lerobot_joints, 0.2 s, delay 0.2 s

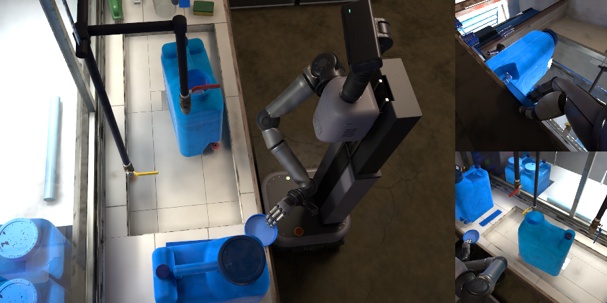R joints 55 -13 53 92 -43 90 -68, 306 283 2, 69 48 -54, 45 31 84, 9, tips 13 27 105, 17 48 106, 3 49 106, -11 51 102. Torso joints 787. Camera 596 772 1566, -9 -45 -89, -99 12 4
{"j1.pos": 54.6, "j2.pos": -12.7, "j3.pos": 53.1, "j4.pos": 92.0, "j5.pos": -42.6, "j6.pos": 90.5, "j7.pos": -68.1, "grip.pos": 11, "thumb_x.pos": 12.8, "thumb_y.pos": 27.1, "thumb_z.pos": 105.0, "index_x.pos": 17.4, "index_y.pos": 47.9, "index_z.pos": 105.8, "middle_x.pos": 3.3, "middle_y.pos": 49.2, "middle_z.pos": 106.4, "ring_x.pos": -10.9, "ring_y.pos": 50.5, "ring_z.pos": 101.8, "t1.pos": 787.1}

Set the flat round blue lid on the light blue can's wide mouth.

{"j1.pos": 55.1, "j2.pos": -12.9, "j3.pos": 53.7, "j4.pos": 92.1, "j5.pos": -42.0, "j6.pos": 90.1, "j7.pos": -68.4, "grip.pos": 0, "thumb_x.pos": 13.8, "thumb_y.pos": 38.4, "thumb_z.pos": 101.7, "index_x.pos": 17.4, "index_y.pos": 42.1, "index_z.pos": 103.7, "middle_x.pos": 3.3, "middle_y.pos": 44.9, "middle_z.pos": 104.2, "ring_x.pos": -9.9, "ring_y.pos": 49.9, "ring_z.pos": 101.8, "t1.pos": 787.0}
